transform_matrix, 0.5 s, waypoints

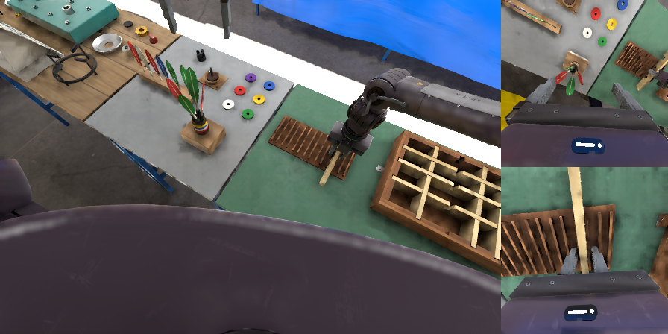R 505 -220 27, 0 0 -100, -37 -93 0, 28. L 564 197 365, 0 0 -100, 0 -100 0, 110. Base. Camera 118 10 659, 42 7 -91, 17 -99 0
right matrix: 0.929 -0.369 -0.001 0.505 -0.369 -0.929 -0.001 -0.220 -0.001 0.001 -1.000 0.027; gripper: 0.028
left matrix: 1.000 0.000 -0.002 0.564 0.000 -1.000 0.001 0.197 -0.002 -0.001 -1.000 0.365; gripper: 0.110
base: 0.000 0.000 0.000

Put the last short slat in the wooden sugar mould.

right matrix: 0.929 -0.369 -0.002 0.505 -0.369 -0.929 0.000 -0.219 -0.002 0.001 -1.000 0.027; gripper: 0.000
left matrix: 1.000 0.000 -0.003 0.564 0.000 -1.000 0.001 0.197 -0.003 -0.001 -1.000 0.364
